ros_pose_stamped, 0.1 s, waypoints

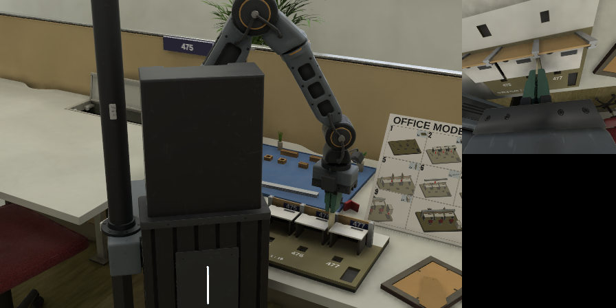R -5 -334 120, 0 1 -100, -65 -76 0, 2. Base. Camera -1267 136 812, 91 -16 -39, -17 -99 0
pose: {position: {x: -0.0051, y: -0.3343, z: 0.1205}, orientation: {x: -0.939, y: 0.345, z: 0.002, w: 0.003}}
gripper: {position: 0.0019}
base: {forward: 0.0000, left: 0.0000, turn_left: 0.000}

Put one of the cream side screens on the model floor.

pose: {position: {x: -0.0051, y: -0.3341, z: 0.1066}, orientation: {x: -0.939, y: 0.345, z: 0.002, w: 0.003}}
gripper: {position: 0.0000}
base: {forward: 0.0001, left: -0.0001, turn_left: 0.000}
